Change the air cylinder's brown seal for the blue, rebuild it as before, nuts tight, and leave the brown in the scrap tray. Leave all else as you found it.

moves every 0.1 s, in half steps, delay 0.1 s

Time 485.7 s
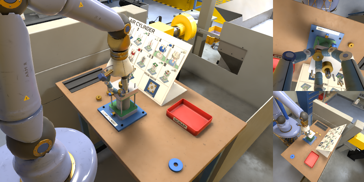C539 R489622393500600500456500590020t500482646i514508644m484510645e445523336

R500500500500500500500
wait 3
Rt500512495i487493493m514490492
Rt500502499i498499499m503498499
Rt500499500i501500500m499500500
Rt500499500i501501500m499501500
Rt500498500i501501500m499501500
Rt500498500i502501500m498501500
Rt500497500i502501500m498501500
hold
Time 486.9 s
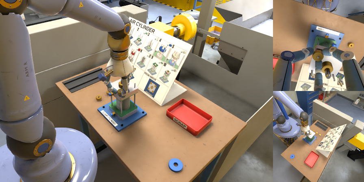C539 R489622393500600500456500590028t500477646i518510645m480512646e445523336

Rt500498500i503502501m498501500
Rt500498500i503502501
R500498500500514500500i503502501m498501500
R502498502500550500500i503501501
R502496502500580500500i502501501
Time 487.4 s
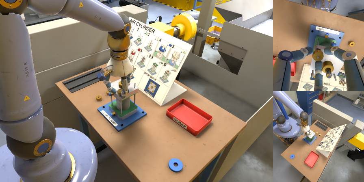C539 R489622393500600500472500596034t500475646i521512646m478513646e445523336

R500498500500592500500t500499500
R500498500500594500500
R500500500500592500500
R500500500500576500500
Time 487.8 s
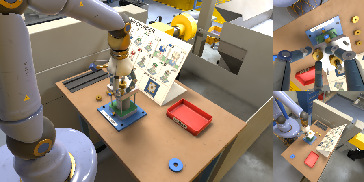C539 R489622393500600500541500591036t500474646i522513647m478513646e445523336

R500500500502540500500
hold
R500498498500500500500
hold
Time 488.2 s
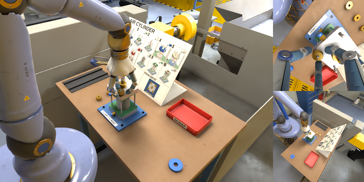C539 R489621393500600500556500583036t500474646i522513647m478513646e444523335

R500500500
Rt500504501i496498500m503498501
Ri495497500
Rt500505500m504498500
Rt500503499i497498499m503498499
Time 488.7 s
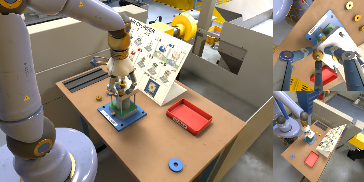C539 R489622393500600500556500583029t500477647i519511647m480512647e444523336

Rt500513494i485491492m516491492
Rt500522489i475486484m526485484
Rt500523487i473485481m528484481
Rt500522488i475486482m526484482
